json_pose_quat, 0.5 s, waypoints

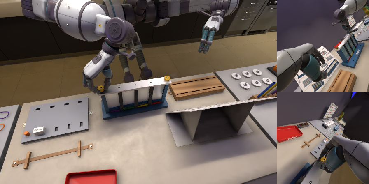R 706 -437 201, 1 -2 -100, 5 -100 2, 19, tips 22 38 153, 30 75 154, 5 79 155. L 682 124 243, 32 -32 -89, -62 64 -45, 31, tips 21 -32 153, 30 -83 155, 6 -84 155. Camera 1136 -459 669, -57 27 -78, 40 91 2
{"right": {"position": [0.706, -0.437, 0.201], "rotation": [0.009, 1.000, 0.026, 0.003], "gripper": 0.019, "thumb": [0.022, 0.038, 0.153], "index": [0.030, 0.075, 0.154], "middle": [0.005, 0.079, 0.155]}, "left": {"position": [0.682, 0.124, 0.243], "rotation": [0.089, -0.365, 0.902, -0.215], "gripper": 0.031, "thumb": [0.021, -0.032, 0.153], "index": [0.030, -0.083, 0.155], "middle": [0.006, -0.084, 0.155]}}

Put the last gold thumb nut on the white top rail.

{"right": {"position": [0.704, -0.440, 0.200], "rotation": [0.013, 0.958, -0.287, -0.004], "gripper": 0.004, "thumb": [0.023, 0.052, 0.149], "index": [0.030, 0.067, 0.152], "middle": [0.006, 0.071, 0.152]}, "left": {"position": [0.682, 0.124, 0.244], "rotation": [0.089, -0.364, 0.902, -0.215], "middle": [0.006, -0.083, 0.155]}}
